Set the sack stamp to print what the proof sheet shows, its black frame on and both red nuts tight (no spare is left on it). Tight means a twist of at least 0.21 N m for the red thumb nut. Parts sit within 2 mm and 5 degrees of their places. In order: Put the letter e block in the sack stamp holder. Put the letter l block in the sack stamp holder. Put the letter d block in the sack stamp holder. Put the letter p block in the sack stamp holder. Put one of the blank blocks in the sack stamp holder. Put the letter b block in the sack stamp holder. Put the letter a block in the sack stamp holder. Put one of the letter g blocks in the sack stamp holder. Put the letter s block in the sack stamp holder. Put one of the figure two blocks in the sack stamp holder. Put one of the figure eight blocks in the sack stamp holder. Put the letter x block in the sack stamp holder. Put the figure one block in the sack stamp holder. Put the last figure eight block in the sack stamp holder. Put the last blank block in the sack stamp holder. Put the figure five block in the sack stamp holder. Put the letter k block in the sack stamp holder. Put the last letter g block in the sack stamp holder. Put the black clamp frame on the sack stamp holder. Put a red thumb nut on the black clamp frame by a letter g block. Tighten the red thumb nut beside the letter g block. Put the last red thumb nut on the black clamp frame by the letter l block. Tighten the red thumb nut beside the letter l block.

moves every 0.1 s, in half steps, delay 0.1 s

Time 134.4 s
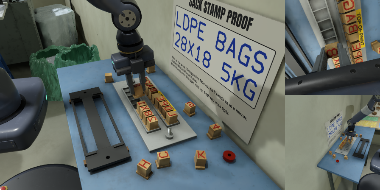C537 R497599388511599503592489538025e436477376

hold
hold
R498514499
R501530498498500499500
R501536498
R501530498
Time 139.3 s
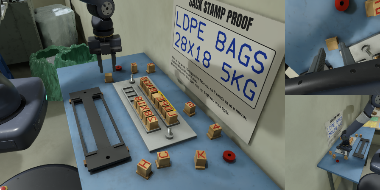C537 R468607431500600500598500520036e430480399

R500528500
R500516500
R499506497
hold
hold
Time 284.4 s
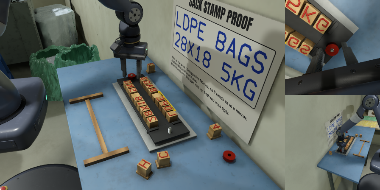C537 R490609425500600500402500522042e443486397

R498476499
R498466499
R500466496500498500503
R508474486500490500500
R515486474500480500495
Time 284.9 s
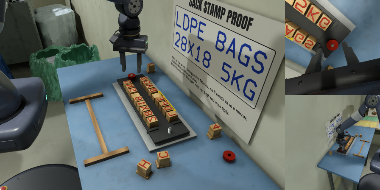C537 R491602424500600500402500521045e440483395

R532494454497464501500
R550498432496446500500
R565500410494430499500
R573500397494422499500
R578498395495418497500
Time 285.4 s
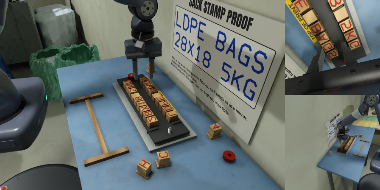C537 R503601407501600497403500474040e444484389

R578498395493416496500
R577496397494416494500
R573496399496418495500
R573496399497418494500
R575498400497418494500
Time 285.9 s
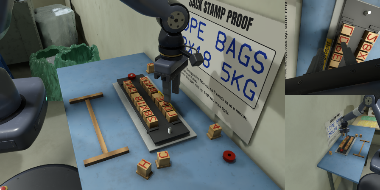C537 R524600379507600497450501413040e453488376

R576498399498418492500
R576502399498418492500
R575504400498418492500
R575508405500420493500
R562510418501430494500
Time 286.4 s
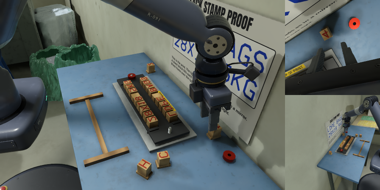C537 R545601352514599504524501403040e464499361

R548512435501444494500
R531510456500462496500
R517506475499478497500
hold
R501500498
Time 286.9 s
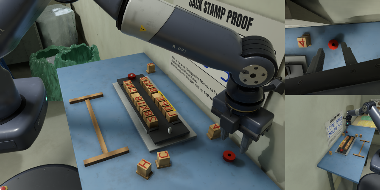C537 R555604339514598511559500420040e472512351

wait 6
R497498501
hold
hold
hold
R497514501500502500500
R495530501500506500500
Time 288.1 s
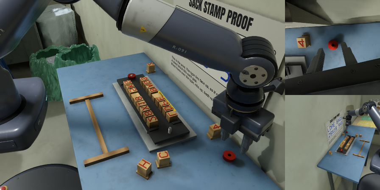C537 R556604339514598510559500419040e472512351

R495544501
R497546501500504500500
R497536501
R497520501501500498475
R497506498
